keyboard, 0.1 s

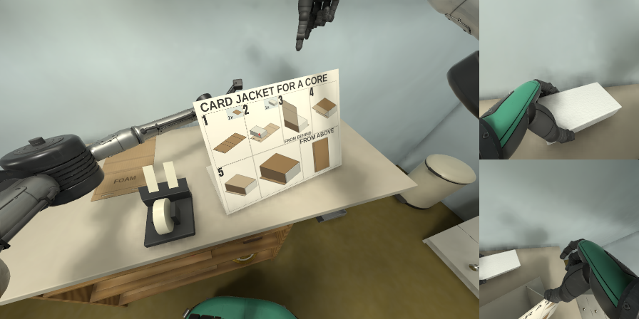R 162 120 525, 0 100 0, 44 0 90, 48, tips 15 1 124, 15 84 119, 7 43 74, -10 40 66, -21 39 60. L -1 400 578, 59 77 23, 37 -1 -93, 80, tips 16 0 125, 21 -96 126, 4 -96 125, -13 -95 122, -28 -95 107. Base. Camera 455, -1 73 68, 100 1 0

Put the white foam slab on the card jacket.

R> x14 thumb 0 4 -7 L> a16 r2 s7 x15
